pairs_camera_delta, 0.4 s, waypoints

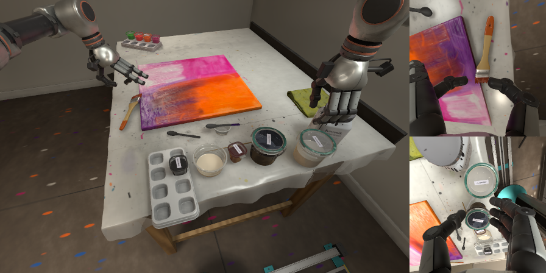R 303 -68 477, 0 66 75, 9 75 -66, 44, tips 0 -32 145, 23 30 146, 0 30 146, -23 30 146. L -315 -194 687, 21 66 72, -98 9 20, 33, tips 0 27 129, 23 -99 133, 0 -24 130, -23 -98 133. Base. Camera 516, 0 -66 -75

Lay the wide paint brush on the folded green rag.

R: position x=+0 y=+0 z=+0 grip=-1 thumb thumb_x=+0 thumb_y=+0 thumb_z=+0 index index_x=+0 index_y=+0 index_z=+0 middle middle_x=+0 middle_y=+0 middle_z=+0 ring ring_x=+0 ring_y=-1 ring_z=+0 | L: position x=+3 y=+51 z=+56 rotation rx=+0.4 ry=+0.4 rz=+0.4 thumb thumb_x=+0 thumb_y=+0 thumb_z=+0 index index_x=+0 index_y=-4 index_z=-4 middle middle_x=+0 middle_y=+0 middle_z=+0 ring ring_x=+0 ring_y=-4 ring_z=-4
